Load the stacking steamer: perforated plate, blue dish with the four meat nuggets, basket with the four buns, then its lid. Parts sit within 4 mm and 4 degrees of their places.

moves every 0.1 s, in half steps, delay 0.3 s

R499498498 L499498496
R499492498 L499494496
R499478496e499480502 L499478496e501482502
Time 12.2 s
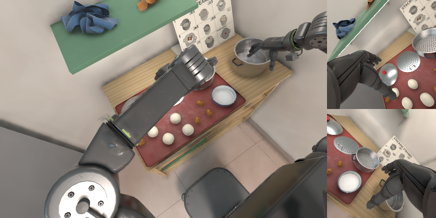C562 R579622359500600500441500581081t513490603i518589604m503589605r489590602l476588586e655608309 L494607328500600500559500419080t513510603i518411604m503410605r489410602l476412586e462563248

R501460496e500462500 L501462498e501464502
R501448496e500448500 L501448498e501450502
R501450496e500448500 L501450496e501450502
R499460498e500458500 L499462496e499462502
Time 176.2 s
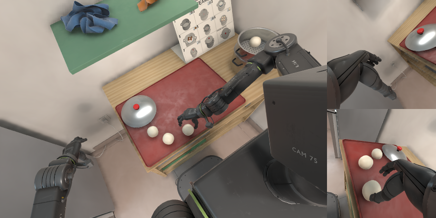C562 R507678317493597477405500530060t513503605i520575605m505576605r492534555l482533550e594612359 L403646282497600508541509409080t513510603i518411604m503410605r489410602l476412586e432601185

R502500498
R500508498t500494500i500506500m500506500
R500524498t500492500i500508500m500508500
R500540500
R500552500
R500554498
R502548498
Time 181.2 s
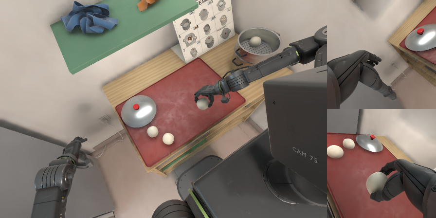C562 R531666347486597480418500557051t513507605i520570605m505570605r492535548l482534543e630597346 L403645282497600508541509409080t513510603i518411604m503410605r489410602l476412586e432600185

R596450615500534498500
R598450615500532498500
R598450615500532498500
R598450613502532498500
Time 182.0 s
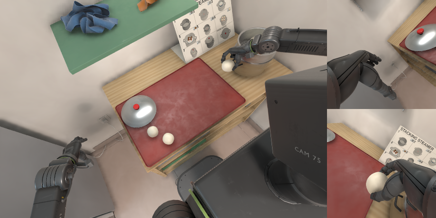C562 R565648388479597487446500584050t513507605i520570605m505569605r492535548l482534543e646595330 L403645282497600508541509409080t513510603i518411604m503410605r489410602l476412586e432600185

R593466610500532498500
R586488603502530498500
R570524581502524498500
R549558556502518498500
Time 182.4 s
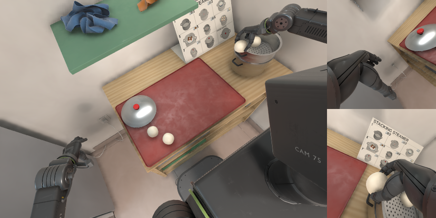C562 R581640409477597491464501593050t513507605i520570605m505569605r492535548l482534543e645593332 L403645282496600508541509409080t513510603i518411604m503410605r489410602l476412586e432600185

R526578530
R512582513
R503572503
R502556500
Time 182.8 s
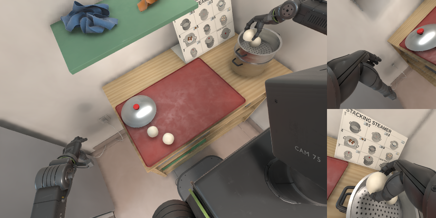C562 R593645423476597494477501597050t513507605i520570605m505569605r492535548l482534543e641594336 L403645282496600508541509409080t513510603i518411604m503410605r489410602l476412586e432600185

R500534498e492498510 Le498500502
Rt502514499r499501499l500501499
R500502498
hold
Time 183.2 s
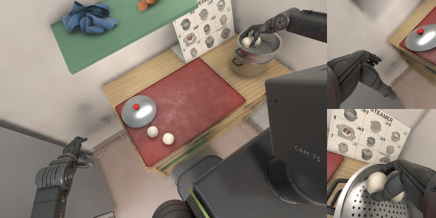C562 R593657424476597494478500598050t513507605i520570605m505569605r492535548l482534543e639595338 L403645282496600508541509409080t513510603i518411604m503410605r489410602l476412586e432600185

hold
hold
hold
hold
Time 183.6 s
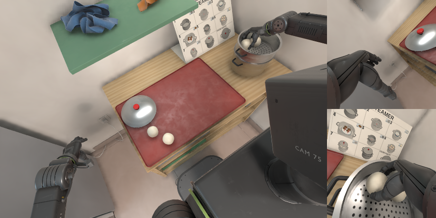C562 R593658424476597495478500598050t514507605i520570605m505569605r491536547l482535543e639595338 L403645282496600508541509409080t513510603i518411604m503410605r489410602l476412586e432600185

R498498498
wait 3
R502510498t500514499
R502524500
R502530500
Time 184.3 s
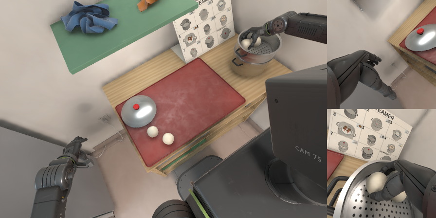C562 R593658424476597495478500598050t514507605i520570605m505569605r491536547l482535543e639595338 L403645282496600508541509409080t513510603i518411604m503410605r489410602l476412586e432600185

R500528500
R500518498
hold
hold
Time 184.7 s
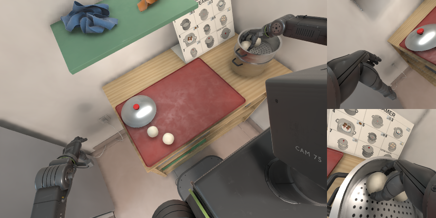C562 R593663424476597495478500598050t513507605i520570605m505569605r491536547l482535543e638595340 L403645282496600508541509409080t513510603i518411604m503410605r489410602l476412586e432600185

hold
Rt500510499i499495500m500495499
Rt500504500i500498500m500498500
Rt500499500i500501500m500501500
Rt500499500i500501500
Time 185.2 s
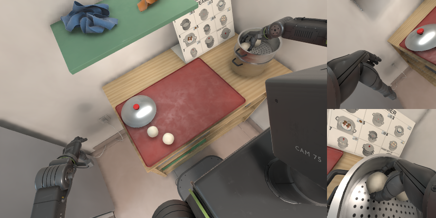C562 R593664424476597495478500598050t513507605i520570605m505569605r491536547l482535543e638596340 L403645282496600508541509409080t513510603i518411604m503410605r489410602l476412586e432600185

Rt500498500i500502500m500502500
Rt500498500i500503500m500503500
Rt500496500i500504500m500504500
Rt500498500i500504500m500505500r500499502l500500501
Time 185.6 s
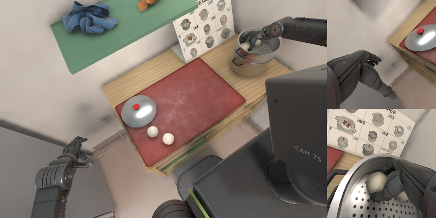C562 R593664424476597495478500598053t513505605i520571605m505570606r491536547l482535543e638596340 L403645282496600508541509409080t513510603i518411604m503410605r489410602l476412586e432600185

Rr500499505l500498504
Rr500499504l500499503
Rl501499505
R500492498r501498503
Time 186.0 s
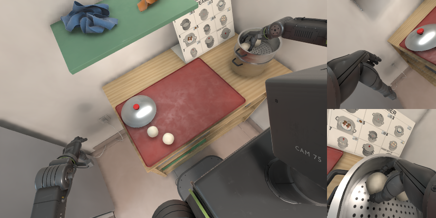C562 R593664424476597495478500598061t513502605i520576605m505575606r491535548l482535543e638596340 L403645282496600508541509409080t513510603i518411604m503410605r489410602l476412586e432600185

R500482498l501499503
R500466498r500499503l500499502
R500456498l500500501
R500448498l500500501
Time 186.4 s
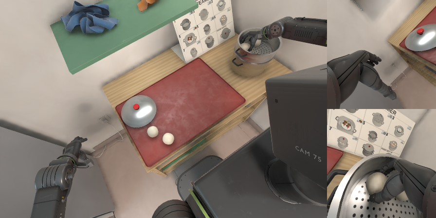C562 R593663424476597495478500598061t513502605i520576605m505576606r492533552l482533548e638595339 L403645282496600508541509409080t513510603i518411604m503410605r489410602l476412586e432600185

R500450498r500501501
R500466498
R500482498
hold
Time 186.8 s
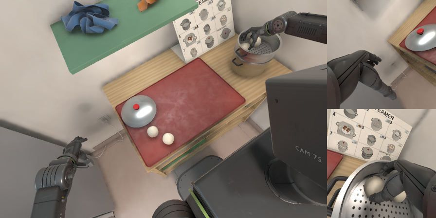C562 R593656424477597495479500598062t513502605i520576605m505576606r492533554l482533550e640594338 L403645282496600508541509409080t513510603i518411604m503410605r489410602l476412586e432600185

hold
hold
R497476495
R492454490
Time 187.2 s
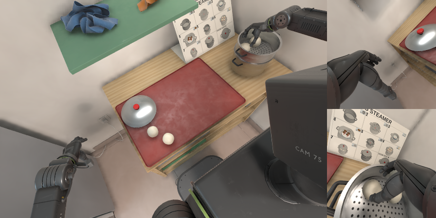C562 R593653424476597495478500598061t513502605i520576605m505576606r492534555l482533550e640594337 L403645282496600508541509409080t513510603i518411604m503410605r489410602l476412586e432600185

R475438474500496498500
R455438451500490498500
R428464425501484496500
R409496402501478494500
R395522389501476494500
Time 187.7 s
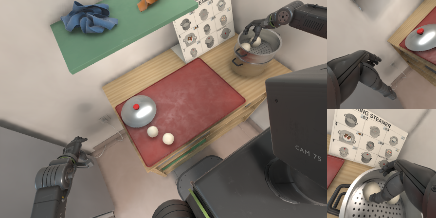C562 R591645422477597495477500597062t513502605i520576605m505576606r492534555l482533550e642593335 L403645282496600508541509409080t513510603i518411604m503410605r489410602l476412586e432600185

R392534384501476494500
R390538384501476496500
R388538384501474496500
R389538382501474496500
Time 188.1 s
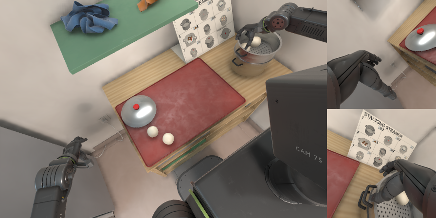C562 R575645405482598494466500594062t513502605i520576605m505576606r492534555l482533550e644594333 L403645282496600508541509409080t513510603i518411604m503410605r489410602l476412586e432600185

R391538382501474494500e460498544 Le498500500
R391538382501474494500e447496556
R392536384503476495500e431496565
R392536384503476497500e415500570
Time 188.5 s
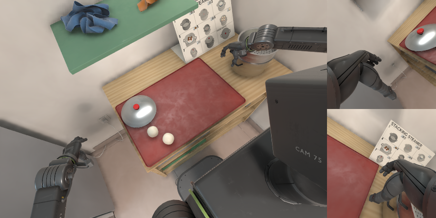C562 R556652385486599493452500588062t513502605i520576605m505576606r492534555l482533550e640594337 L403645282496600508541509409080t513510603i518411604m503410605r489410602l476412586e432600185

R392536384503476497500
R392538384503474497500
R392536384503474497500
R392536384503476497500e351534556
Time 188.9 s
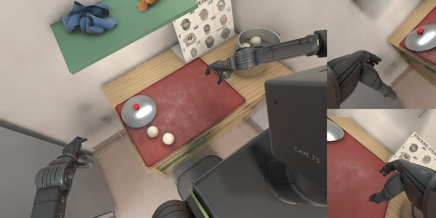C562 R537658365491599493440500580062t513502605i520576605m505576606r492534555l482533550e626594349 L403645282496600508541509409080t513510603i518411604m503410605r489410602l476412586e432600185

R392536384505476497500e337538542
R392536384505476497500e330540527
R394536385505476497500e332544509
R394536385505476497500e334546491
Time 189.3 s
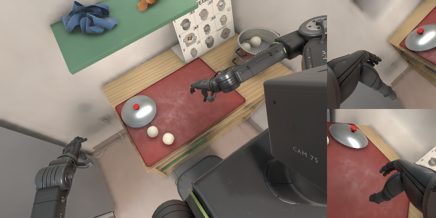C562 R517665344495600494428500570062t513502605i520576605m505576606r492534555l482533550e600600360 L403645282496600508541509409080t513510603i518411604m503410605r489410602l476412586e432600185

R397536388505476497500e338540473
R406532396505478497500e346520463
R418528408504480499500e368510457
R434522426504484499500e398508460
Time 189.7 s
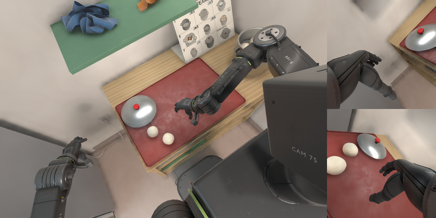C562 R498672324498600497419500559062t513502605i520576605m505576606r492534555l482533550e570607359 L403646282496600508541509409080t513510603i518411604m503410605r489410602l476412586e432600185

R451516444502488500500e430510466
R472510467
R488504487500496502500
R498500498
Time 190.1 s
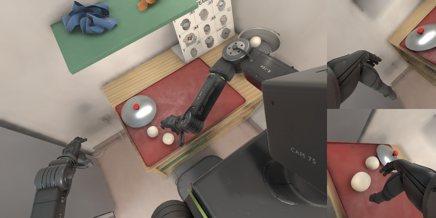C562 R484677308500600500413500549062t513502605i520576605m505576606r492534555l482533550e549609352 L403646282497600508541509409080t513510603i518411604m503410605r489410602l476412586e432600185

hold
hold
hold
hold
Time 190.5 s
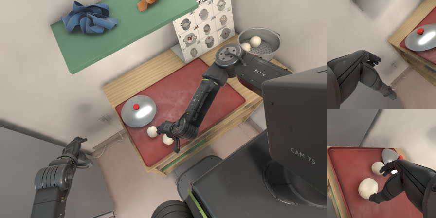C562 R481678305500600500412500547062t513502605i520576605m505576606r492534555l482533550e548610351 L403645282497600508541509409080t513510603i518411604m503410605r489410602l476412586e432600185

R504500501
hold
R504500501
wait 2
R504514501t500494500i499506500m500506500
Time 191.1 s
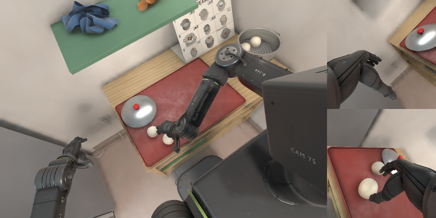C562 R481678306500600500412500547062t513502605i520576605m505576606r492534555l482533550e548610351 L403646282497600508541509409080t513510603i518411604m503410605r489410602l476412586e432601185

R504532501t500493500i499507500m500508500
R502550500
R502556500
R502552500e496526489
R502540500e496518491
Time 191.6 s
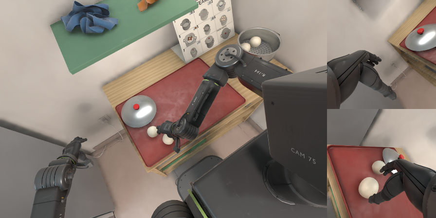C562 R481682306500600500412500547073t513497605i520582605m505582606r492534555l482533550e548613350 L403646282497600508541509409080t513510603i518411604m503410605r489410602l476412586e432601185

R502524500e495512493
Re499508496
hold
hold
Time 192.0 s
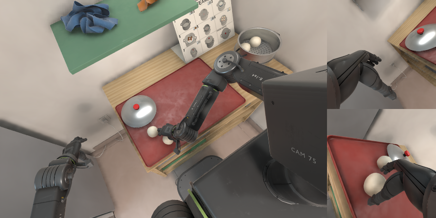C562 R481690306500600500412500547076t513495605i519583605m505584606r492534555l482533550e548617349 L403646282497600508541509409080t513510603i518411604m503410605r489410602l476412586e432600185

hold
Rt500503500i500497500m500498500
Rt500505500i500495500m500496500
Ri500495500
Rt500504500i500495500m500496500
Rt499504500i500495500m500496500
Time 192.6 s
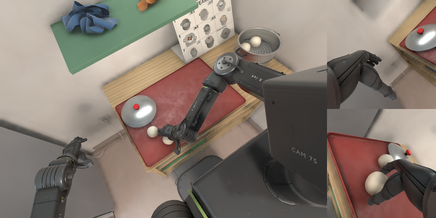C562 R481691306500600500412500547071t513498605i519581605m505582606r492534555l482533550e548618349 L403646282497600508541509409080t513510603i518411604m503410605r489410602l476412586e432600185

Rt499505500i500495500m500496500
Ri501495500m500495500
Rt500504500i501495500m500495500
Rt500504500i500495500m500495500
Rt500504500i500495500m500495500
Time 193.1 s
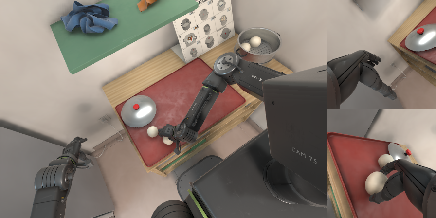C562 R481691306500600500412500547059t512504605i519574605m505577606r492534555l482533550e548618349 L403646282497600508541509409080t513510603i518411604m503410605r489410602l476412586e432600185

Rt500499500i500499500m500495500
Rm500495500
Rm500495500
Rt500501500m500499500
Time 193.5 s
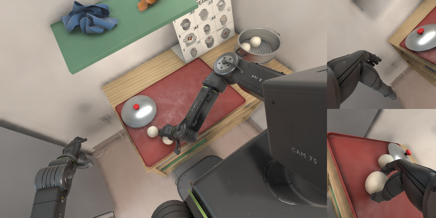C562 R481691306500600500412500547052t512506605i520570605m505571606r492534555l482533550e548618349 L403646282497600508541509409080t513510603i518411604m503410605r489410602l476412586e432600185

Rt501508500i499497500m500498499l500500499
Rt501514500i499494500m500496499r500500498l501500498
Rt501516499i499493499m500494498
Rt500514499r500500497l501500498
R502496498t500514499i500492500m500492499l501500498
R502476498i500492500m500493499r500500498
R502452498r500500498l500500498
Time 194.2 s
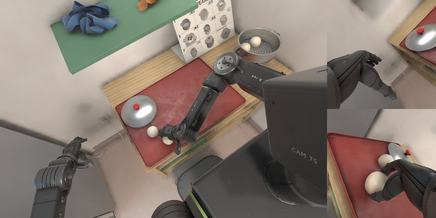C562 R481691306500600500412500547049t512507605i520569605m505568605r492534553l483533548e548618349 L403646282497600508541509409080t513510603i518411604m503410605r489410602l476412586e432600185

R502434500
R502432500t501514499r500500498l500500498
R502452498e496468507
R502476498r500500498l500501498
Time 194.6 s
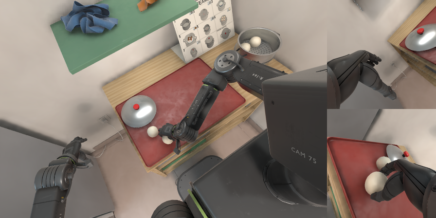C562 R481685306500600500412500547048t512507605i520568606m505568605r492533551l482533546e548614350 L403646282497600508541509409080t513510603i518411604m503410605r489410602l476412586e432600185

hold
hold
hold
R517492514500504500500t502514499r500501499l500501499
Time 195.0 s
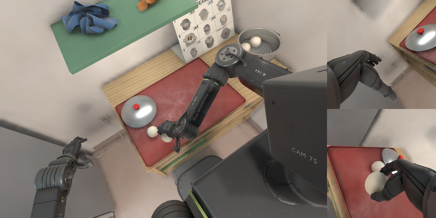C562 R481679306500600500412500547048t512507605i520568606m505568605r492533549l482533544e548610351 L403646282497600508541509409080t513510603i518411604m503410605r489410602l476412586e432600185

R534486530500508500500
R556478553500512500500
R573474569500516500500e580470538
R590466587500520500500t501514499r499501499e606460541
R600462597500524500500e623454537
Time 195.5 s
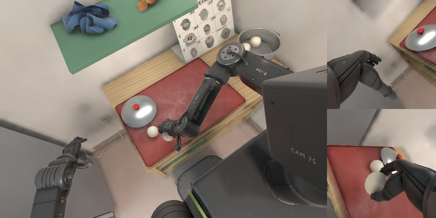C562 R484677309500600500413500549048t513507605i521568606m505567605r492534548l482535543e554609354 L403646282497600508541509409080t513510603i518411604m503410605r489410602l476412586e432600185

R608458605500526498500e641452529
R612458606500526498500e652450517
R614458609500526498500e657450501
R612458606500526500500e659454485
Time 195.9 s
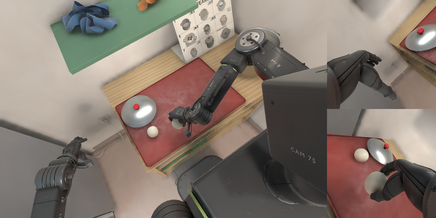C562 R499671325499600500420499560048t513507605i521568606m505567605r491535547l482535543e575601361 L403645282497600508541509409080t513510603i518411604m503410605r489410602l476412586e432600185

R614458607500526500500
R614458605500526498500
R617458603500526498500
R620458600500528498500
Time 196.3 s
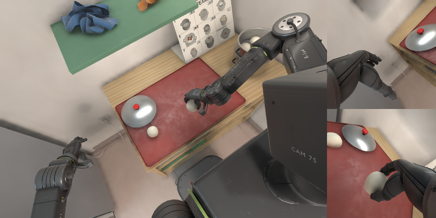C562 R519664344499600500430500572048t513507605i521568606m505567605r491535547l482535543e603593359 L403645282497600508541509409080t513510603i518411604m503410605r489410602l476412586e432600184

R622458598502528500500
R622458596502528500500
R623456594502526498500
R625458593500526498500
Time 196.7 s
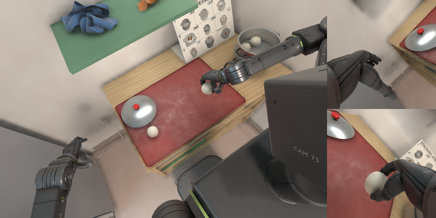C562 R539657363500600500443500582048t513507605i521568606m505567605r491535547l482535543e629592347 L403645282497600508541509409080t513510603i518411604m503410605r489410602l476412586e432600185

R628458589500526498500
R628458587500526500500
R629456583500526500500e537518445
R632458582500526498500e526520455
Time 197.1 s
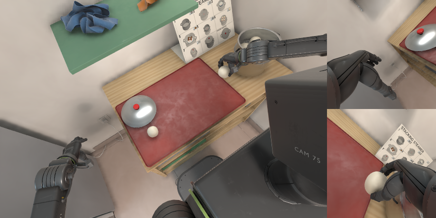C562 R561649380500600500456500590048t513507605i521568606m505567605r491535547l482535543e644594333 L403645282497600508541509409080t513510603i518411604m503410605r489410602l476412586e432600185

R632458582502528498500
R632458582502528498500
R630460581502526498500
R628464579500526498500t500514499i498492499r500501500
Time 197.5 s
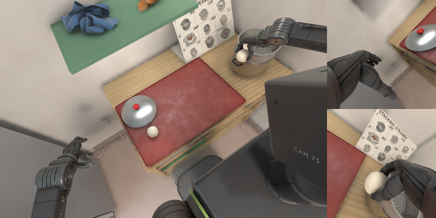C562 R584642395499600499471500596048t513507605i521568606m505567605r491535547l482535543e650597324 L403645282497600508541509409080t513510603i518411604m503410605r489410602l476412586e432600185

R619488573500524498500
R605516564500522498500
R576550545502516498500
R547572529502510498500
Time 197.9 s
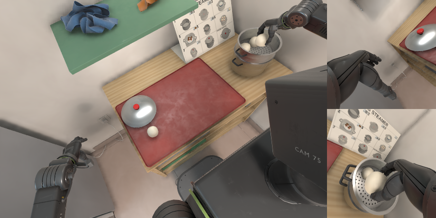C562 R606635410499600500487500599048t512507605i520568606m505567605r491535547l482535543e650597323 L403645282496600508541509409080t513510603i518411604m503410605r489410602l476412586e432600185

R522584513
R507582504
R500572500
R500556498
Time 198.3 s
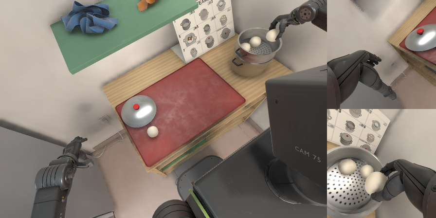C562 R619645418499600500496500600048t512507605i520568606m505567605r491536547l482535543e649596325 L403645282496600508541509409080t513510603i518411604m503410605r489410602l476412586e432600185

R500534498
hold
hold
hold
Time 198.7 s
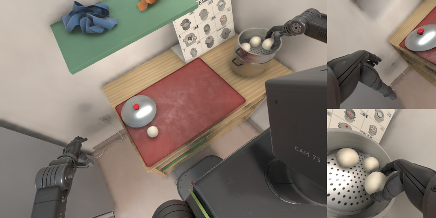C562 R620657418499600500496500600048t512507605i520568606m505567605r491536547l482535543e648596327 L403645282496600508541509409080t513510603i518411604m503410605r489410602l476412586e432600185

R498498498
hold
R500506498
R500518498
R500528498
R500530498
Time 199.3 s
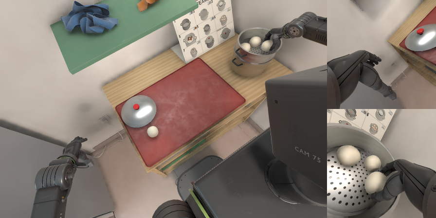C562 R620658418500600500496500600048t512507605i520568606m505567605r491536547l482535543e648596327 L403645282496600508541509409080t513510603i518411604m503410605r489410602l476412586e432600185

R501524496
hold
hold
hold
